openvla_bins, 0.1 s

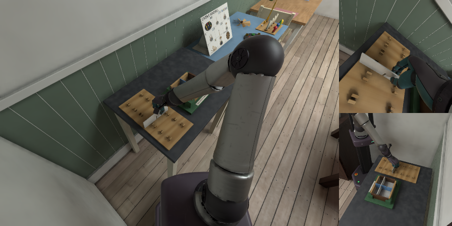R -56 -8 839, 0 58 81, -70 -58 41, 5, tips 15 37 125, 24 56 126, 6 57 125, -10 41 66, -22 39 59. Camera 731, 0 -59 -81

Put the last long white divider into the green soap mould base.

128 128 128 128 128 128 0 128 129 128 128 127 128 128 127 128 128 128 128 128 128 128
